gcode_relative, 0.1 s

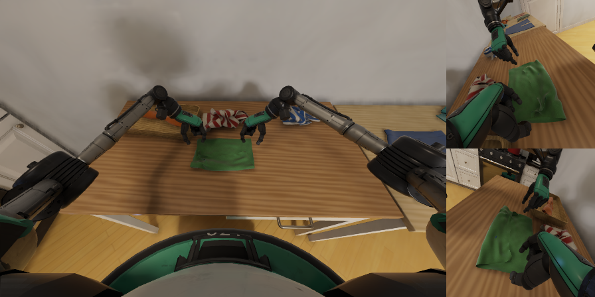R 485 -119 888, -28 2 -96, 23 97 -5, 28, tips 15 17 124, 15 77 125, 6 44 74, -10 40 66, -21 39 59. L 485 115 889, -28 -2 -96, -22 98 4, 27, tips 15 -17 124, 15 -76 125, 7 -43 74, -10 -40 66, -21 -39 60. Base. Head 0 52. Camera 93 0 1381, 58 0 -81, 0 -100 0

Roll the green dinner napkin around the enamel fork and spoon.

T1 G91 G1 X3.7 Y0.4 Z1.4 A-0.6 B-1.4 C-3.3 S28.2
T2 G91 G1 X3.3 Y-2.0 Z1.3 A0.9 B-1.5 C3.3 S27.4
